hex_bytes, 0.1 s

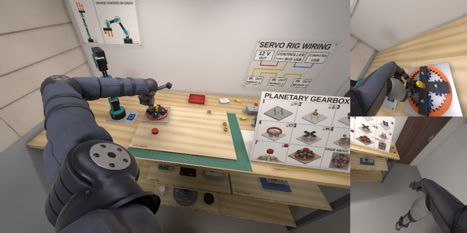R 534 279 -217, 0 100 0, 79 0 62, 96, tips 15 -12 123, 21 106 124, 4 106 125, -13 107 122, -28 104 102. L -145 492 665, 0 100 0, 43 0 -90, 6, tips 15 -31 124, 16 -62 125, 6 -43 72, -9 -41 64, -21 -39 57. Base. Head 52 40. Camera 547, 0 64 77, 100 0 0

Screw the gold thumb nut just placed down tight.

8008008008008008000008008008008008008008008008008008008008008008008008067FE800800956FFF8008008008008008008008007EF7F48017F08017F37F07FF800803800800
